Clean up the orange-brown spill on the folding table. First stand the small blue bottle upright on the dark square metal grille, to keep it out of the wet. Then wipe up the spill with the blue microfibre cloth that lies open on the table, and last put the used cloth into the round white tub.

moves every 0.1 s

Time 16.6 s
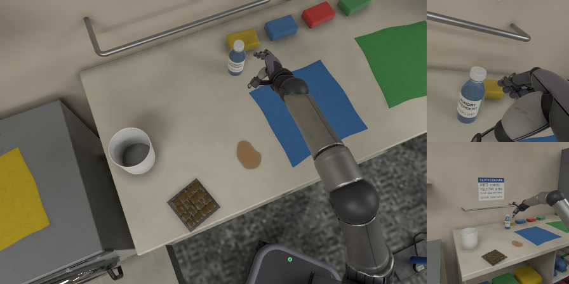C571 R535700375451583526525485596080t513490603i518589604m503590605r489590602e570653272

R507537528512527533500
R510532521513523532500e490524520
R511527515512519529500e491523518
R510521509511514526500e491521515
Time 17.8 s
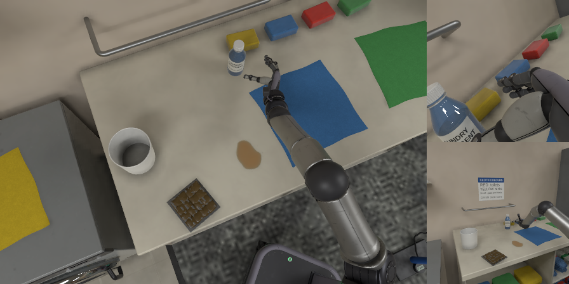C571 R541719389433523571572500569080t513490603i518589604m503590605r489590602e565667284

hold
hold
R500497498
hold
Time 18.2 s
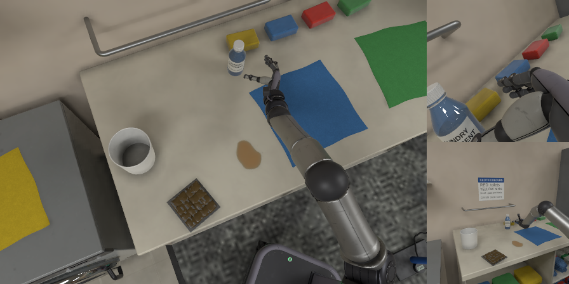C571 R541719389433523571572500569080t513490603i518589604m503590605r489590602e565667283

hold
hold
R494501503
R487504508
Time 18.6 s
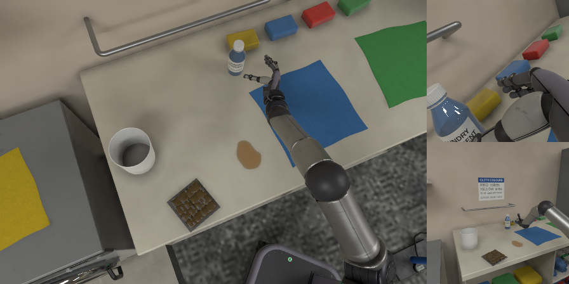C571 R540719389433523571572500569080t513490603i518589604m503590605r489590602e565667283

R481506513
R478507517
R477507519
R478507520
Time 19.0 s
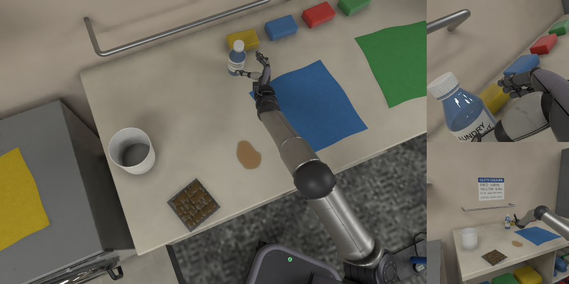C571 R533721396433523571573500569080t513490603i518589604m503590605r489590602e560676286

R481505517
R485504513
R491501507
hold
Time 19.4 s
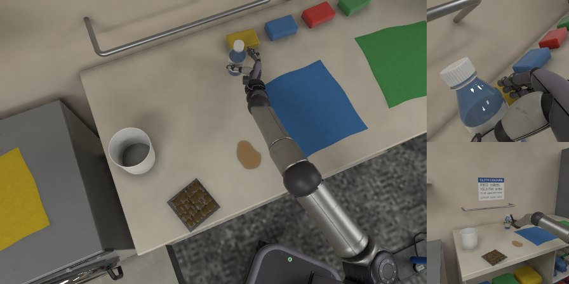C571 R527723401433523570572500569080t513490603i518589604m503590605r489590602e557685288

hold
hold
Rt500504501i500496501m500496500r500496500
Rt500511501i500488501m500488500r500488500
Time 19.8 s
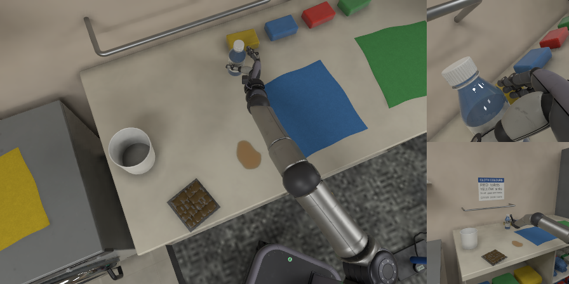C571 R527724402433523570572500569080t513490604i518588605m503589605r490589602e557686288

Ri500487501m500488500r500488500
Rt500512500i500489500m500488500r500489500
Rt500511500i500489500m500488500r500488500
Rt500512500i500491500m500489500r500489500
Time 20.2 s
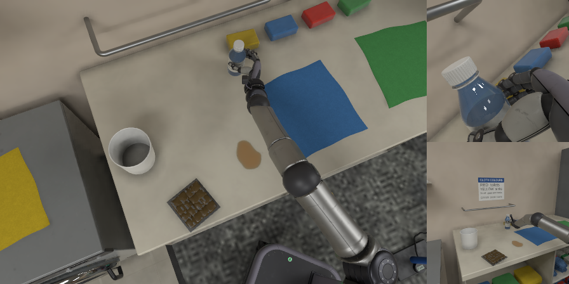C571 R527724402433523571572500569058t513503605i518574606m503575605r490575602e557686288

Rt500505500i500499500m500500499r500495500
Rt501513500i500496500m500501500
Rt501520498i500492499m500498499r500498500
hold
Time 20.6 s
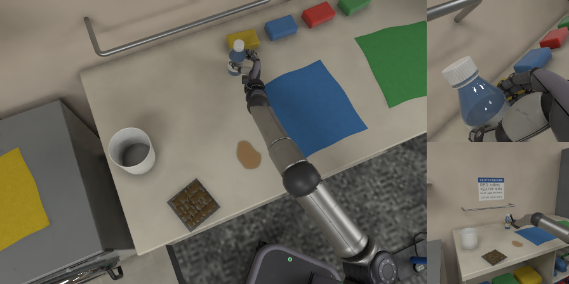C571 R527724402433523570572500569052t513507605i518572606m503572605r489570602e557686288

Rt500519498i500488499m500494499
hold
hold
Rt501524496i499485498m500493499r500496499
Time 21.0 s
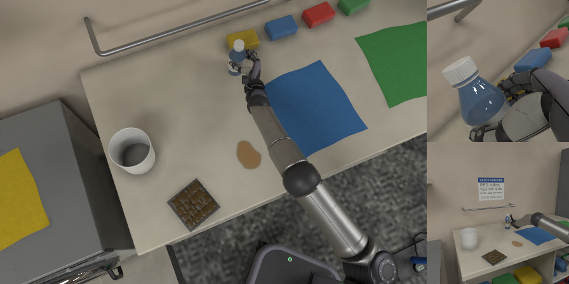C571 R527724402433523570572500569051t513507605i518571605m503571605r489570602e557686288

R500497499t501525496
Rt501526495i500484498m500492499
hold
hold
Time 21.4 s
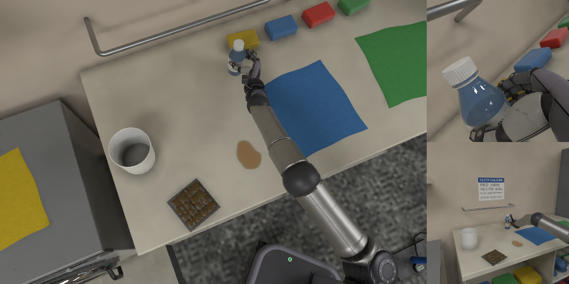C571 R527723402433523571572500569051t513507605i518571605m503571605r489569602e557686288

R501497498
R501491498
R501485498
R501481498
